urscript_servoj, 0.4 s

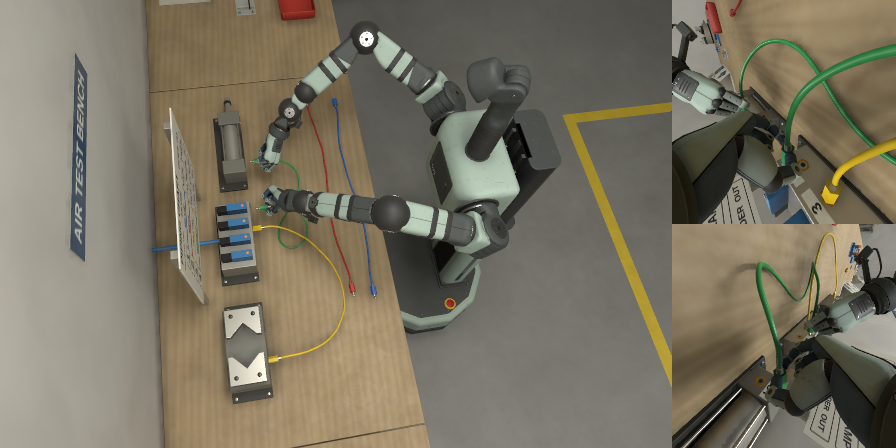R joints 125 35 27 92 1 -12 -130, 632 -198 77, 68 -12 -72, 0 99 -17, 5, tips 16 26 91, 17 49 91, 5 37 53, -8 36 47. L joints 121 -5 29 80 -1 -1 -97, 632 -46 63, 68 12 -72, 0 98 17, 5, tips 15 -26 90, 17 -49 92, 5 -38 52, -8 -36 47. Torso joints 694. Base. Camera 620 645 1522, -12 -38 -92, -98 17 6
servoj([2.1879, 0.6026, 0.4796, 1.6002, 0.0111, -0.2057, -2.2660]) # right
rq_move(240) # right
set_thumb([0.016, 0.026, 0.091]) # right
set_index([0.017, 0.049, 0.091]) # right
set_middle([0.005, 0.037, 0.053]) # right
set_ring([-0.008, 0.036, 0.047]) # right
servoj([2.1187, -0.0944, 0.4999, 1.4033, -0.0089, -0.0109, -1.6883]) # left
rq_move(239) # left
set_thumb([0.015, -0.026, 0.090]) # left
set_index([0.017, -0.049, 0.092]) # left
set_middle([0.005, -0.038, 0.052]) # left
set_ring([-0.008, -0.036, 0.047]) # left
set_torso([0.694])
set_base([0.000, 0.000, 0.0000])

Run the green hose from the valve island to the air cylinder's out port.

servoj([2.1889, 0.6008, 0.4806, 1.6020, 0.0121, -0.2039, -2.2642]) # right
rq_move(255) # right
set_thumb([0.017, 0.036, 0.085]) # right
set_index([0.017, 0.040, 0.086]) # right
servoj([2.1196, -0.0909, 0.4975, 1.4073, -0.0117, -0.0082, -1.6903]) # left
rq_move(255) # left
set_thumb([0.016, -0.036, 0.085]) # left
set_index([0.017, -0.039, 0.087]) # left
set_ring([-0.008, -0.036, 0.046]) # left
set_base([0.000, 0.000, -0.0003])
